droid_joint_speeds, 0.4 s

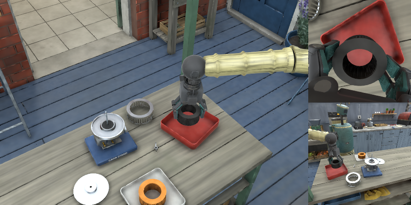R joints 127 52 58 100 -69 -84 -93, 744 -320 875, 1 1 -100, -72 -70 -1, 92. Torso joints 403. Base. Camera 277 428 1808, 46 -53 -71, -75 -66 0

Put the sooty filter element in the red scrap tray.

[-0.01, 0.02, -0.02, 0.02, -0.02, 0.02, 0.00, 0.20, 0.000, 0.000, 0.000, 0.000]
